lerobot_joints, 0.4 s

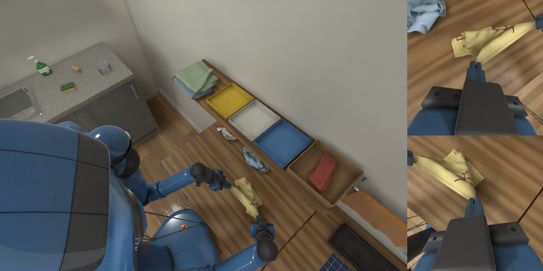R joints -1 1 118 31 -97 -48, 485 -98 122, 31 51 -81, 85 -52 -1, 2. L joints -11 -15 134 11 -84 -16, 430 106 123, 52 -29 -81, -49 -87 0, 2. Torso joints 659. Base. Camera 260 -185 1138, 15 52 -84, 91 -41 -9
{"right_j1.pos": -0.8, "right_j2.pos": 0.6, "right_j3.pos": 118.4, "right_j4.pos": 30.5, "right_j5.pos": -96.7, "right_j6.pos": -47.8, "right_grip.pos": 2, "left_j1.pos": -10.8, "left_j2.pos": -14.9, "left_j3.pos": 133.6, "left_j4.pos": 11.0, "left_j5.pos": -83.9, "left_j6.pos": -16.2, "left_grip.pos": 3, "t1.pos": 658.5, "forward.pos": 0.0, "left.pos": 0.0, "turn_left.pos": 0.0}

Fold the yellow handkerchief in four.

{"right_j1.pos": 1.1, "right_j2.pos": -4.9, "right_j3.pos": 119.3, "right_j4.pos": 29.8, "right_j5.pos": -93.8, "right_j6.pos": -51.3, "right_grip.pos": 0, "left_j1.pos": -16.4, "left_j2.pos": -19.9, "left_j3.pos": 132.2, "left_j4.pos": 7.1, "left_j5.pos": -77.7, "left_j6.pos": -11.4, "left_grip.pos": 0, "t1.pos": 658.5, "forward.pos": 0.0, "left.pos": -0.1, "turn_left.pos": 0.0}
